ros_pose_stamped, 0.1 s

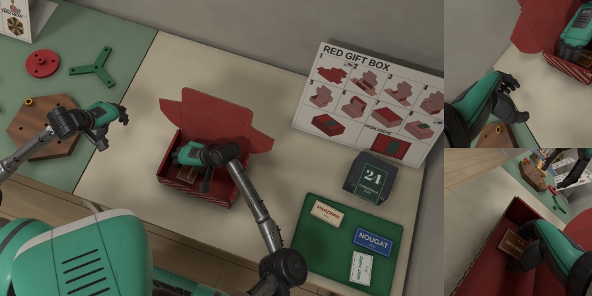R 491 0 17, 0 0 -100, 4 100 0, 68, tips 15 5 125, 21 88 125, 4 90 125, -12 88 122, -27 87 109. L 486 230 132, 0 0 -100, -96 28 0, 62, tips 15 -9 125, 21 -85 126, 4 -86 125, -13 -86 122, -27 -88 109. Base. Camera 91 -219 1226, 38 12 -92, 34 -94 2
right_pose: {position: {x: 0.4906, y: -0.0004, z: 0.0174}, orientation: {x: 0.018, y: 1.000, z: -0.001, w: 0.002}}
right_gripper: {position: 0.0684}
right_thumb: {thumb_x: 0.0152, thumb_y: 0.0054, thumb_z: 0.1247}
right_index: {index_x: 0.0209, index_y: 0.0877, index_z: 0.1252}
right_middle: {middle_x: 0.0039, middle_y: 0.0898, middle_z: 0.1249}
right_ring: {ring_x: -0.0125, ring_y: 0.0879, ring_z: 0.1216}
right_little: {little_x: -0.0270, little_y: 0.0873, little_z: 0.1094}
left_pose: {position: {x: 0.4863, y: 0.2296, z: 0.1321}, orientation: {x: -0.602, y: 0.799, z: 0.001, w: 0.000}}
left_gripper: {position: 0.0619}
left_thumb: {thumb_x: 0.0150, thumb_y: -0.0086, thumb_z: 0.1246}
left_index: {index_x: 0.0210, index_y: -0.0855, index_z: 0.1257}
left_middle: {middle_x: 0.0043, middle_y: -0.0856, middle_z: 0.1249}
left_ring: {ring_x: -0.0128, ring_y: -0.0855, ring_z: 0.1219}
left_little: {little_x: -0.0272, little_y: -0.0879, little_z: 0.1091}
base: {forward: 0.0000, left: 0.0000, turn_left: 0.000}

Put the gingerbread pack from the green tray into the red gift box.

right_pose: {position: {x: 0.4908, y: -0.0004, z: 0.0295}, orientation: {x: 0.018, y: 1.000, z: -0.001, w: 0.002}}
right_gripper: {position: 0.0683}
right_thumb: {thumb_x: 0.0153, thumb_y: 0.0063, thumb_z: 0.1247}
right_index: {index_x: 0.0208, index_y: 0.0874, index_z: 0.1252}
right_middle: {middle_x: 0.0039, middle_y: 0.0906, middle_z: 0.1250}
right_ring: {ring_x: -0.0125, ring_y: 0.0881, ring_z: 0.1216}
right_little: {little_x: -0.0276, little_y: 0.0892, little_z: 0.1094}
left_pose: {position: {x: 0.4864, y: 0.2297, z: 0.1321}, orientation: {x: -0.602, y: 0.799, z: 0.000, w: 0.000}}
left_gripper: {position: 0.0621}
left_thumb: {thumb_x: 0.0149, thumb_y: -0.0088, thumb_z: 0.1248}
left_index: {index_x: 0.0209, index_y: -0.0848, index_z: 0.1257}
left_middle: {middle_x: 0.0043, middle_y: -0.0859, middle_z: 0.1253}
left_ring: {ring_x: -0.0128, ring_y: -0.0857, ring_z: 0.1219}
left_little: {little_x: -0.0280, little_y: -0.0872, little_z: 0.1092}
